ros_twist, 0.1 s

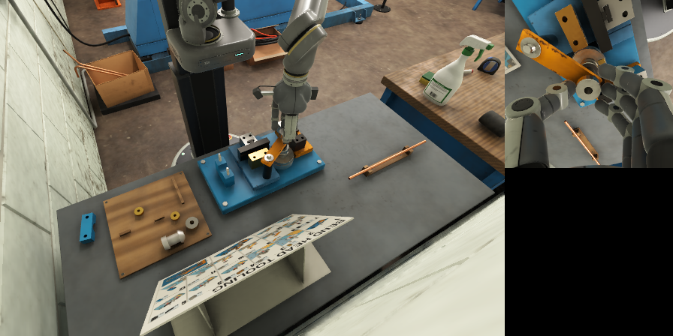R 532 69 173, 0 0 -100, -89 46 0, 37, tips 0 -31 176, 30 21 177, 0 29 178, -30 21 177. Base. Camera 967 -287 729, -51 29 -81, 47 88 2

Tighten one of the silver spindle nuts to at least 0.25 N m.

twist: {linear: {x: -0.007, y: -0.005, z: 0.001}, angular: {x: 0.04, y: 0.01, z: 2.07}}
gripper: {position: 0.043}
thumb: {thumb_x: 0.000, thumb_y: -0.016, thumb_z: 0.001}
index: {index_x: 0.000, index_y: 0.035, index_z: 0.005}
middle: {middle_x: 0.000, middle_y: 0.013, middle_z: 0.000}
ring: {ring_x: 0.000, ring_y: 0.035, ring_z: 0.005}
cmd_vel: {linear: {x: 0.000, y: 0.000}, angular: {z: 0.00}}
